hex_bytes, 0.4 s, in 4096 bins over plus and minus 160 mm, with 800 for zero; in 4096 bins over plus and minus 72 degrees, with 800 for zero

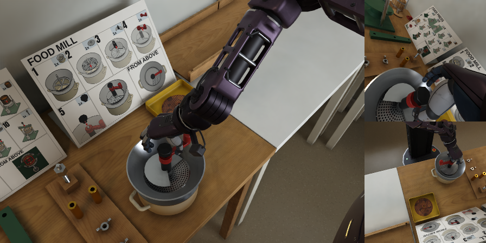R -44 598 377, 0 100 0, -97 0 24, 52, tips 10 7 103, 19 72 105, 5 70 105, -8 35 50, -18 34 45. Base. Camera 804, 0 79 61, 100 0 0

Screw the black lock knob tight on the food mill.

7FA7FD7EB80080080050D7FC8368118067EE8017FD7E08098017EB8237FD7F981A800800800
